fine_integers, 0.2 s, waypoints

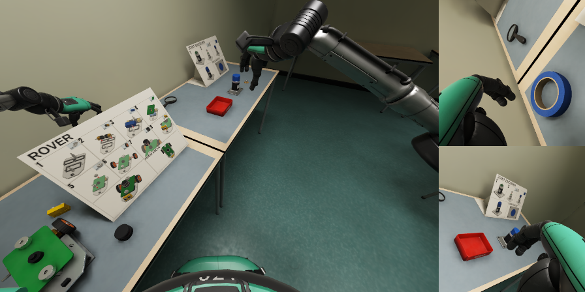R 605 -112 1147, 35 7 -94, 91 21 35, 66, tips 15 6 124, 24 87 126, 6 87 125, -10 40 66, -21 39 59. L 635 533 959, 25 33 -91, -87 50 -6, 78, tips 15 0 124, 24 -94 125, 6 -94 125, -10 -40 66, -22 -39 60. Base. Head -2 42. Camera 118 -2 1343, 68 -2 -73, -3 -100 0
60522,-11227,114686,17992,22509,4004,6567,1479,646,12448,2392,8694,12560,614,8732,12549,-976,4040,6585,-2112,3880,5931,63528,53312,95861,-13897,23585,2195,7825,1510,-41,12388,2368,-9364,12539,624,-9367,12503,-975,-4019,6582,-2176,-3950,5964,0,0,0,-302,7417

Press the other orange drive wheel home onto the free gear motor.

60469,-11262,114638,17996,22510,3994,6629,1493,574,12446,2388,8679,12558,611,8749,12551,-978,4040,6583,-2081,3883,5945,60601,54838,90360,-14254,24343,2124,7847,1530,40,12343,2417,-9398,12482,622,-9351,12502,-975,-4019,6587,-2163,-3950,5975,-4,-2,-1,-302,7417
